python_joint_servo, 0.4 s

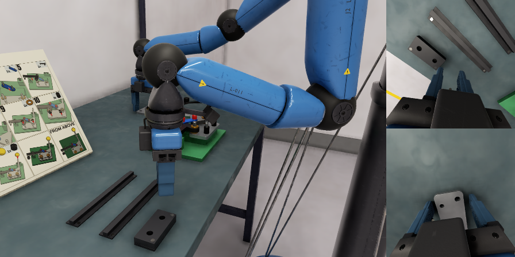R joints -9 43 37 0 -79 -80, 653 -126 13, 1 0 -100, 100 -1 1, 76. L joints 35 -15 125 0 -110 -1, 287 361 64, 0 0 -100, 57 -82 0, 32. Torso joints 768. Base. Camera 36 794 379, 38 -85 -37, -91 -42 3
right.servo_j([-0.155, 0.742, 0.649, 0.001, -1.386, -1.403])
right.gripper.move(0.076)
left.servo_j([0.615, -0.264, 2.189, 0.001, -1.919, -0.010])
left.gripper.move(0.032)
torso.move(0.768)
base.move(0.000, 0.000, 0.000)

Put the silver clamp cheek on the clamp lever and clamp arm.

right.servo_j([-0.156, 0.743, 0.646, 0.000, -1.384, -1.403])
right.gripper.move(0.036)
